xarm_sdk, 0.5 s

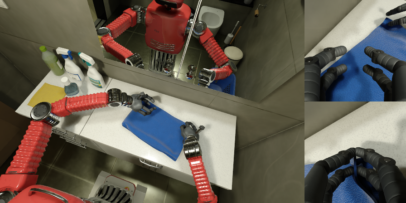R 646 -350 60, 75 5 -66, -25 -90 -36, 0, tips 18 -4 147, 18 5 148, -18 8 145, -18 -9 145. L 664 -106 127, 39 -69 -61, -87 -50 0, 29, tips 18 22 147, 18 -22 146, -18 -22 146, -18 22 146. Camera 257 -206 922, 48 11 -87, 32 -95 5
right.set_servo_cartesian([646.2, -350.1, 59.9, -151.6, -41.6, -35.0])
right.set_gripper_position(0)
right.move_thumb(18.5, -4.1, 146.7)
right.move_index(18.4, 5.1, 147.8)
right.move_middle(-18.4, 7.8, 144.8)
right.move_ring(-18.4, -8.5, 145.0)
left.set_servo_cartesian([663.6, -106.1, 126.6, 179.7, -52.2, -60.0])
left.set_gripper_position(195)
left.move_thumb(18.5, 22.5, 146.7)
left.move_index(18.4, -22.4, 146.4)
left.move_middle(-18.4, -22.3, 146.3)
left.move_ring(-18.4, 22.3, 146.2)

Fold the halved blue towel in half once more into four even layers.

right.set_servo_cartesian([650.4, -369.8, 52.7, -151.6, -41.6, -35.0])
right.move_thumb(18.5, 21.6, 130.4)
right.move_index(18.4, -33.3, 120.1)
right.move_middle(-18.4, -23.8, 125.2)
right.move_ring(-18.4, 23.5, 125.2)
left.set_servo_cartesian([663.6, -106.2, 126.6, 179.7, -52.2, -60.0])
left.set_gripper_position(197)
left.move_thumb(18.5, 22.7, 146.8)
left.move_index(18.4, -22.7, 146.5)
left.move_middle(-18.4, -22.7, 146.4)
left.move_ring(-18.4, 22.7, 146.2)
